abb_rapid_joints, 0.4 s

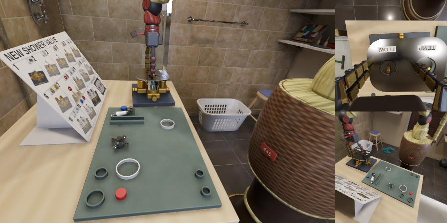R joints 47 37 26 67 2 51 134, 512 -498 112, 0 4 -100, 3 100 4, 120. Torso joints 258. Camera 631 310 372, -23 -83 -51, -97 22 8
MoveAbsJ [46.6,37.1,26.3,67.1,1.8,51.0,133.8], vmax, fine, tool0;
g_MoveTo 120.0;
Set_torso [257.6];

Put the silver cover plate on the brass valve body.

MoveAbsJ [46.5,37.3,26.3,67.0,1.9,50.9,133.7], vmax, fine, tool0;
g_MoveTo 111.7;
